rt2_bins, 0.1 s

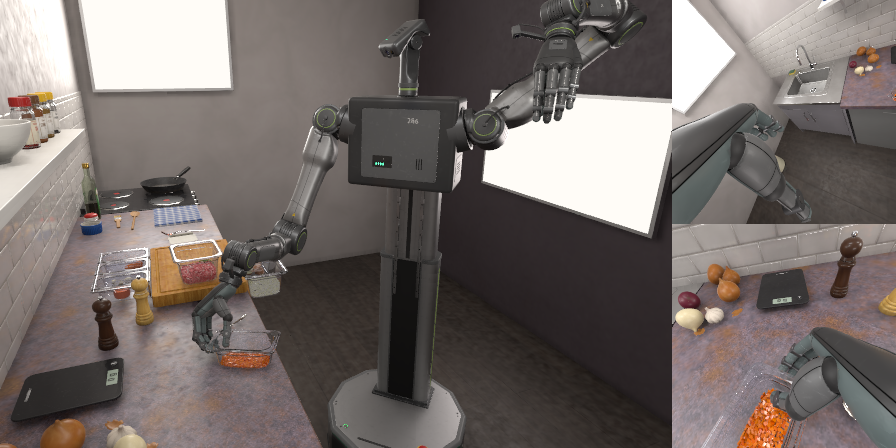R 755 -295 46, 41 50 -76, 47 -83 -29, 26, tips 18 33 148, 24 78 149, 5 76 149, -15 71 144, -33 76 130. L 442 407 637, 0 0 -100, -100 0 0, 114, tips 18 13 147, 25 -124 148, 5 -124 149, -15 -125 145, -33 -123 122. Camera 1582 399 722, -87 -37 -32, -39 92 0

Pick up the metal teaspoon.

0 128 128 128 128 128 128 162 128 128 128 128 128 128 128 129 128 128 130 128 129 130 128 128 128 128 128 128 128 0 128 128 128 128 128 128 128 128 128 128 128 128 128 128 128
